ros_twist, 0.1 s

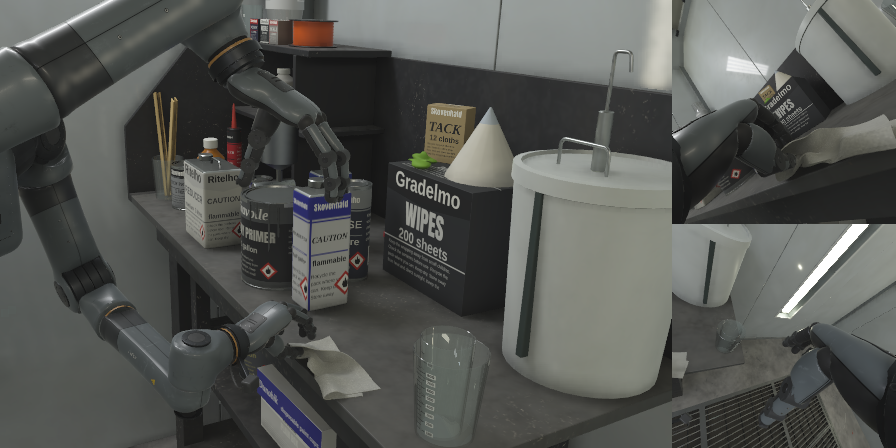R 595 38 401, 0 0 -100, 100 0 0, 96, tips 17 -13 122, 29 106 123, 6 107 125, -18 107 121. L 524 310 48, 34 69 -64, -27 -57 -77, 16, tips 17 -30 124, 25 -63 125, 6 -61 125, -13 -40 67. Camera 857 -715 598, -25 92 -30, 96 27 3

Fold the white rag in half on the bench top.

right_twist: {linear: {x: 0.000, y: 0.000, z: 0.000}, angular: {x: 0.00, y: 0.00, z: 0.00}}
right_gripper: {position: 0.096}
right_thumb: {thumb_x: 0.000, thumb_y: 0.000, thumb_z: 0.000}
right_index: {index_x: 0.000, index_y: 0.000, index_z: 0.000}
right_middle: {middle_x: 0.000, middle_y: 0.000, middle_z: 0.000}
right_ring: {ring_x: 0.000, ring_y: 0.000, ring_z: 0.000}
left_twist: {linear: {x: 0.009, y: 0.051, z: 0.036}, angular: {x: -0.61, y: 0.22, z: 0.27}}
left_gripper: {position: 0.007}
left_thumb: {thumb_x: 0.000, thumb_y: -0.015, thumb_z: 0.000}
left_index: {index_x: -0.002, index_y: 0.017, index_z: 0.000}
left_middle: {middle_x: 0.000, middle_y: 0.015, middle_z: 0.000}
left_ring: {ring_x: 0.000, ring_y: 0.000, ring_z: 0.000}
